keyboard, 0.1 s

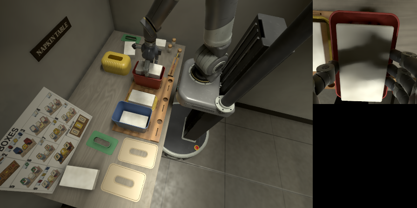R -1 675 639, 0 100 0, 25 0 97, 89, tips 0 -60 176, 30 52 178, 0 52 178, -30 52 178. Base. Camera 836, 6 88 48, 100 -7 0

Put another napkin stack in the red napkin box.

> z8 thumb 0 -2 0 index 0 2 0 middle 0 3 0 ring 0 2 0
